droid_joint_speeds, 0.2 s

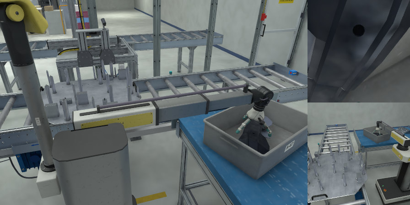R joints 89 241 241 4 -96 -131, 87 -897 106, 7 10 -99, 73 67 12, 142, tips 0 -109 127, 95 55 129, -94 54 130. Torso joints 749. Camera -822 -36 890, 85 -24 -47, -28 -96 0

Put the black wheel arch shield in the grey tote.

[0.00, 0.001, 0.001, 0.00, 0.00, 0.00, 0.00, 0.000, 0.000, 0.000, 0.000, 0.000, 0.000, 0.000, 0.000, 0.000, 0.040]
